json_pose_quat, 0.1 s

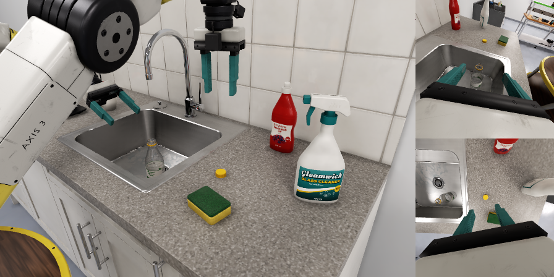R 721 -129 1165, 0 0 -100, 26 -97 0, 55. L 655 228 1030, 8 -86 -50, -100 -9 0, 100. Camera 182 -557 1384, 66 59 -46, 65 -76 -4
{"right": {"position": [0.721, -0.129, 1.165], "rotation": [0.001, -0.991, -0.132, -0.001], "gripper": 0.055}, "left": {"position": [0.655, 0.228, 1.030], "rotation": [0.337, 0.641, -0.584, 0.368], "gripper": 0.100}}

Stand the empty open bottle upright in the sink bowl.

{"right": {"position": [0.721, -0.129, 1.164]}, "left": {"position": [0.653, 0.231, 1.040], "rotation": [0.338, 0.640, -0.584, 0.368]}}
